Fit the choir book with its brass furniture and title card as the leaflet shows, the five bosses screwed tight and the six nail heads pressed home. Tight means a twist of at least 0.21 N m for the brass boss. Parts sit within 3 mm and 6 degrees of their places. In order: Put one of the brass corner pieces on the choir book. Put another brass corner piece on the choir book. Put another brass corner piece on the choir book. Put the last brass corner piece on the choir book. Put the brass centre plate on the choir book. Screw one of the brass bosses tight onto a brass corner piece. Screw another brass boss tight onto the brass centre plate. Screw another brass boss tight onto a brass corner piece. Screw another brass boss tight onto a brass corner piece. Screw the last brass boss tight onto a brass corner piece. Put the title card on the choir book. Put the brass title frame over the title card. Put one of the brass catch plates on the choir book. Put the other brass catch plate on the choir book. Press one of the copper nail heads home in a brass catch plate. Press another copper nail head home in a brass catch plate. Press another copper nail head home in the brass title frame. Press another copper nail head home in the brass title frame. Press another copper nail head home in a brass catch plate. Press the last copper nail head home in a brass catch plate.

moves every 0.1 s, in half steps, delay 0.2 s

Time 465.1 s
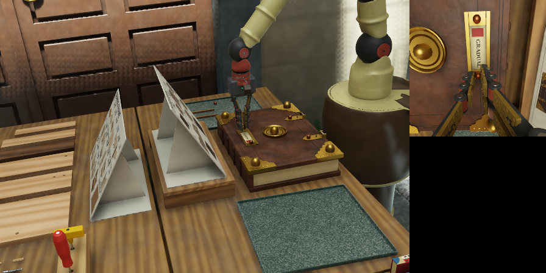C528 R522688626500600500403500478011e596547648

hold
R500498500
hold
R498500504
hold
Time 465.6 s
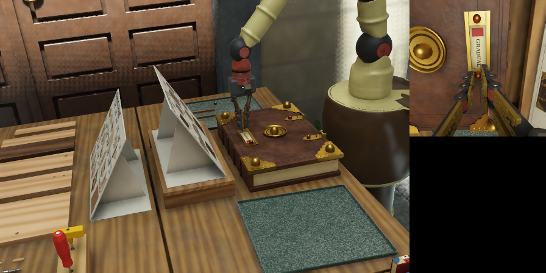C528 R522688626500600500402500478011e596547648

R500498503
hold
hold
R501498502
R501500504
hold
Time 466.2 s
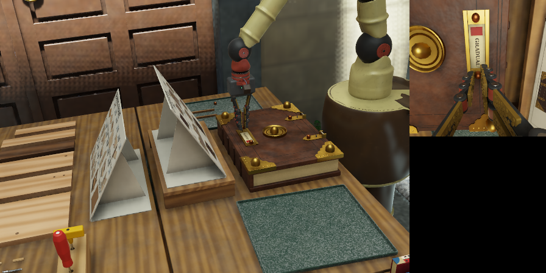C528 R522688626500600500402500478011e596547648

hold
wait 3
R503496500
R504496502
hold
hold
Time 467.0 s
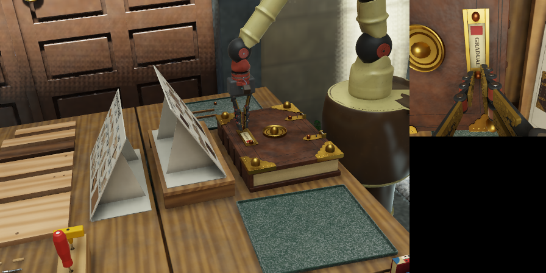C528 R522688626500600500402500478011e596547648

hold
R501496502
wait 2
R501498502
hold
R501500502
R501502502
R501502502
R501502502
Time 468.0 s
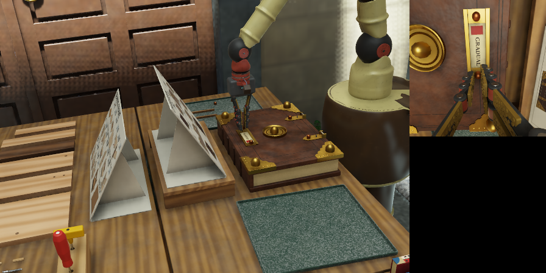C528 R522689626500600500402500478011e595547648

hold
hold
hold
R501498502
R501500502
R501504502
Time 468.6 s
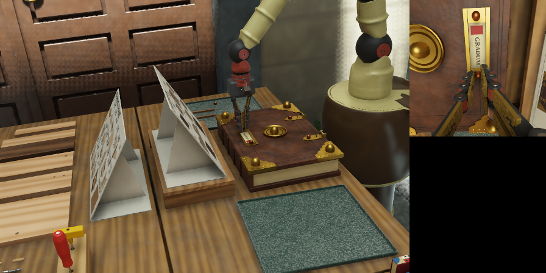C528 R522689626500600500402500478011e595548648

R501504502
R503504500
R503508500
R503510500
R503512500
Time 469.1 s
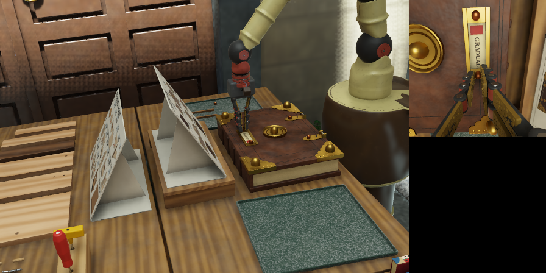C528 R522690626499600501402500478011e594548648

R503512503
R503514503
hold
hold
R503510503
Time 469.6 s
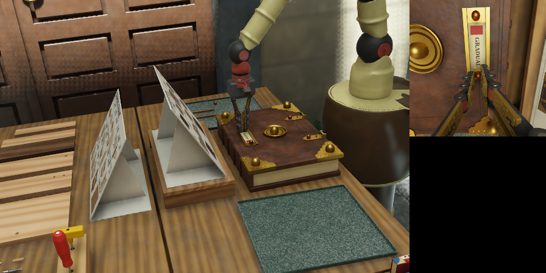C528 R522690626500600500403500478011e594548647

R503506503
R503500503
R503496503
hold
hold
hold
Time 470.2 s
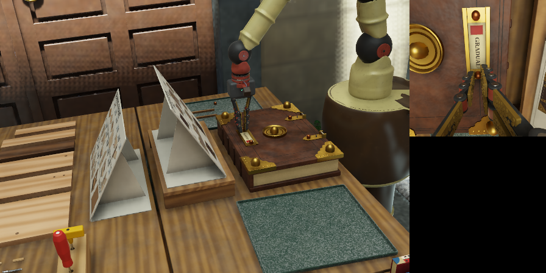C528 R522690626500600500402500478011e594548648

R503494503
hold
hold
R501494504500500500514
R501494504500500500505
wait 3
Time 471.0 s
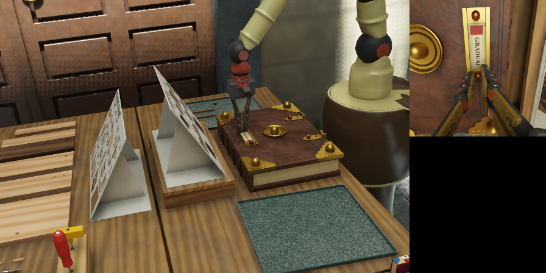C528 R522690626500600500402500478011e595548648

hold
hold
R502498499
hold
hold
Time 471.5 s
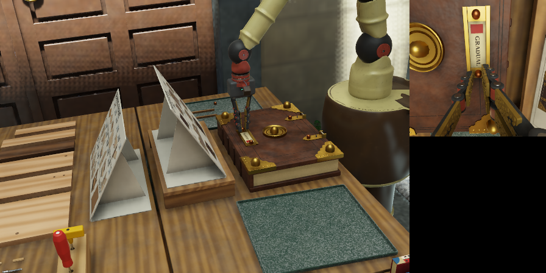C528 R522690627500600500402500478016e595548648

hold
R501470502
R501444507
R496432537
R493446570500500500505
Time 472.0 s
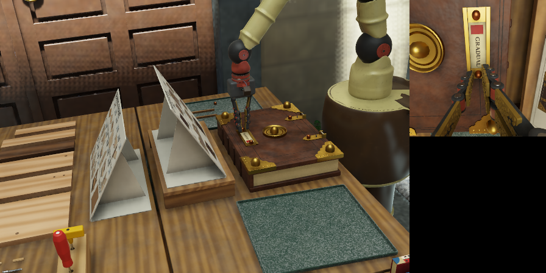C528 R521687627500600500402500478016e597546649

R486470597
R478488606502500499504
R476500610
R477502609
R481502606
